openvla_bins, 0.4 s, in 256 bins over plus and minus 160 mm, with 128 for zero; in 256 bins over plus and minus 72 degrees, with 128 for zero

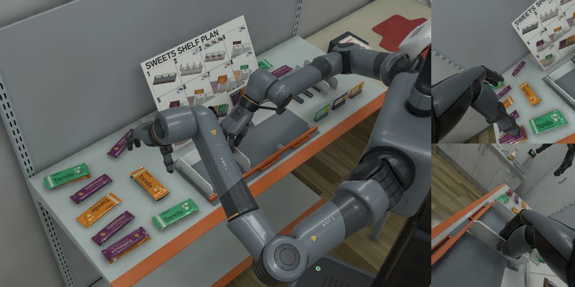R 51 12 1553, -12 71 70, -72 43 -55, 0, tips 17 38 123, 24 53 124, 6 53 124, -14 43 56. L -151 27 1263, -4 68 73, 66 56 -50, 96, tips 17 13 122, 29 -106 123, 6 -107 125, -18 -107 121. Base. Camera 1194, 3 -69 -73

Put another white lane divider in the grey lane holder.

128 131 132 127 128 128 0 128 128 128 128 128 128 128 128 128 128 128 128 128 128 128 128 128 128 255 128 128 128 128 128 128 128 128 128 128 128 128 128 128 128
